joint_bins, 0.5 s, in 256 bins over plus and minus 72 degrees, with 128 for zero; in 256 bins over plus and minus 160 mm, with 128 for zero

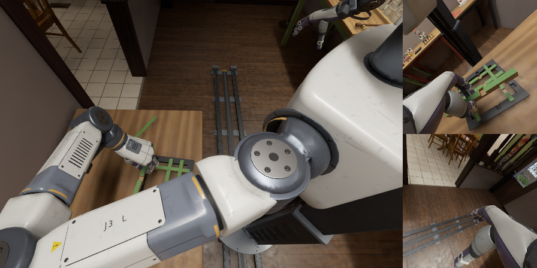R joints 8 144 -53 133 61 5 59, 337 -465 279, 0 0 -100, 100 0 0, 96, tips 15 -12 123, 21 106 124, 4 106 125, -13 107 122, -28 104 102. L joints 85 76 -106 109 113 -82 -111, 346 352 138, 3 8 -100, 75 65 8, 8, tips 15 -37 123, 23 -60 125, 5 -60 124, -10 -43 56, -22 -41 51. Torso joints 746. Base. Camera 64 362 733, 38 -35 -86, -64 -76 3

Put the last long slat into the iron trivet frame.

128 128 128 128 128 128 128 255 128 128 128 128 128 128 128 128 128 128 128 128 128 128 128 115 122 125 120 123 141 122 0 128 128 128 128 128 128 128 128 128 128 128 128 128 128 128 128 128 128 128
